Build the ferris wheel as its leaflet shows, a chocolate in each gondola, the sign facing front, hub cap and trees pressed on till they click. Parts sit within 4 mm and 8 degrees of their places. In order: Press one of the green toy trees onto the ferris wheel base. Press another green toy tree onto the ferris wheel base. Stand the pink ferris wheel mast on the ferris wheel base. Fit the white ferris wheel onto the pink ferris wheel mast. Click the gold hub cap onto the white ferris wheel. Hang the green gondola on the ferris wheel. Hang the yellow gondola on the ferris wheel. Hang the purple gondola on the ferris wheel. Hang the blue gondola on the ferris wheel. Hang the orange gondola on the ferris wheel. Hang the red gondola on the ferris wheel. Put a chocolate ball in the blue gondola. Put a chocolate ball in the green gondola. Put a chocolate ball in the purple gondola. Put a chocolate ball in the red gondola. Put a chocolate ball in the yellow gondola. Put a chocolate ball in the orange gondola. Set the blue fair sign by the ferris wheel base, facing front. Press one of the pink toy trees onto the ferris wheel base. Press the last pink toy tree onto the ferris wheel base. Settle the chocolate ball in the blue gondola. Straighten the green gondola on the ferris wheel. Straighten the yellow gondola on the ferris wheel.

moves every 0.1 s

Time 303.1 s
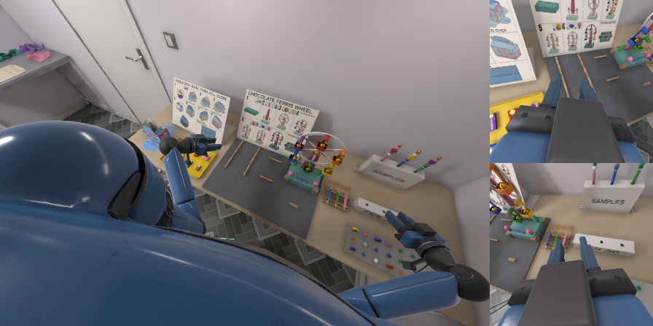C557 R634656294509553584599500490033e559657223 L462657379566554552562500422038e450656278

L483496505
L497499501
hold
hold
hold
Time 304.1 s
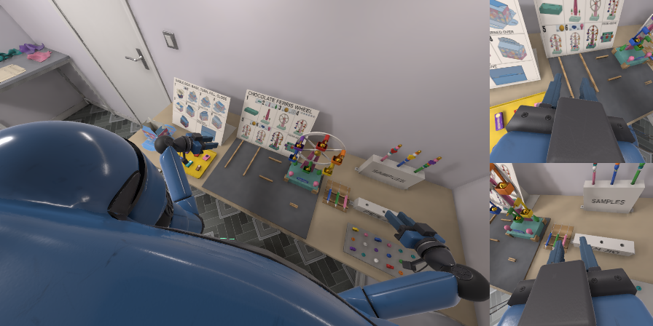C557 R634656294509553584599500489033e559657223 L459656380566553552562500421038e448656281

L521502495501497498490
L541505490503495497500
L547506488504494497500
L547505488504494497500
L547505488504494497500
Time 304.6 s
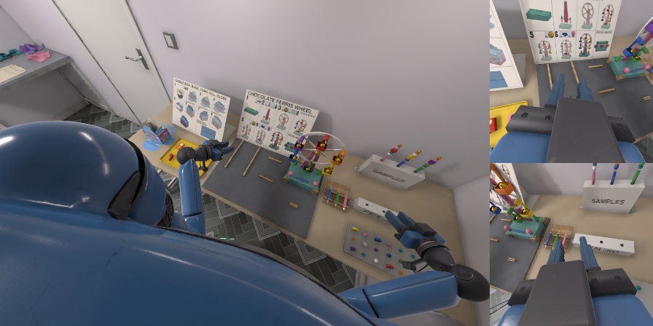C557 R634657294509553584599500489033e558657223 L481659375563547561569502428028e454657266

L546506488504494496500
L546505487504494496500
L546504488504493497500
L546505488504493497500
L546506488504494496500
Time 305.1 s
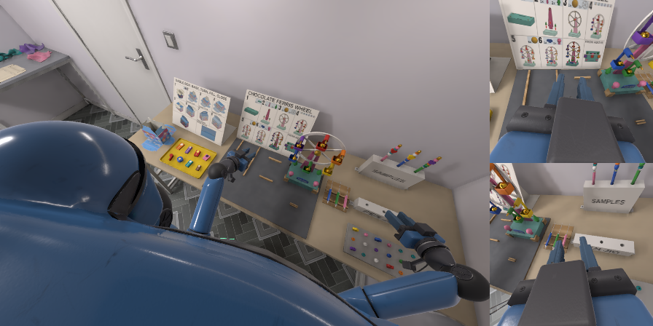C557 R634656294509553584599500489033e559657223 L507662369557539572578502437028e449656252

L546505489504494496500
L548505489504494497500
L548504489504495497500
L547505489504495497500
L547505489503494497500
